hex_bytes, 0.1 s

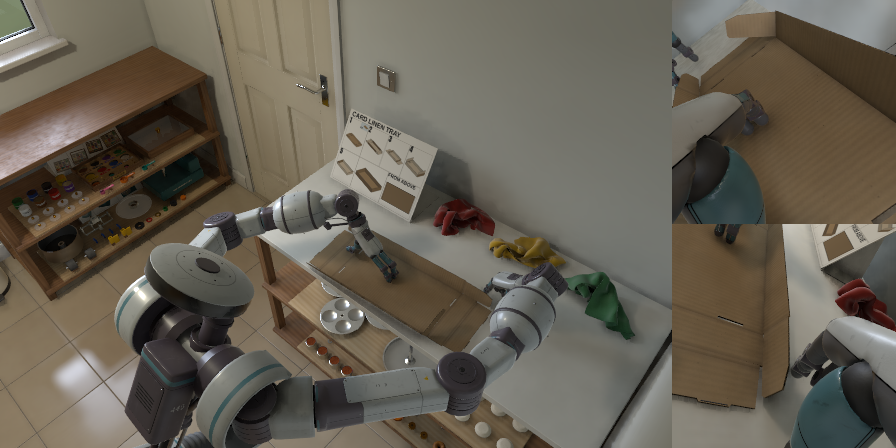R 447 1459 1066, 0 100 0, -50 0 87, 86, tips 21 -14 152, 22 130 153, 8 54 93. L 32 1496 1279, 2 100 0, -69 1 72, 119, tips 22 45 130, 30 -159 130, 6 -160 131. Base. Camera 2293, -4 71 71, 100 6 0

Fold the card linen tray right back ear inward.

8547EB7EF800800800483800800800800800800800800800800800800800800800000800800800800800800800800800800800800
